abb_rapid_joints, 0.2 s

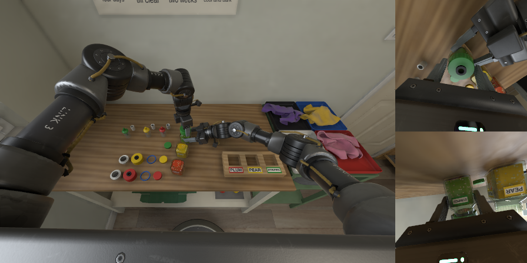R joints 55 16 -82 65 -24 15 46, 596 63 47, 17 88 -44, -98 19 0, 58. L joints 95 -1 -127 67 -57 19 -84, 598 74 97, 0 0 -100, -91 -41 0, 64. Torso joints 789. Base. Camera 126 1 678, 62 1 -79, 2 -100 0
T_ROB_R: MoveAbsJ [54.6,15.6,-81.8,65.1,-23.8,14.7,46.2], vmax, fine, tool0;
T_ROB_R: g_MoveTo 57.7;
T_ROB_L: MoveAbsJ [95.1,-1.1,-127.0,66.8,-57.3,18.7,-84.3], vmax, fine, tool0;
T_ROB_L: g_MoveTo 64.0;
Set_torso [788.9];
Set_base [0.0,0.0,0.0];

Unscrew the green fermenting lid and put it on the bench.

T_ROB_R: MoveAbsJ [54.5,15.6,-81.9,65.0,-23.7,14.8,46.1], vmax, fine, tool0;
T_ROB_R: g_MoveTo 44.6;
T_ROB_L: MoveAbsJ [95.0,-1.3,-127.0,66.5,-57.2,18.8,-84.3], vmax, fine, tool0;
T_ROB_L: g_MoveTo 47.0;
Set_base [0.1,0.0,0.0];
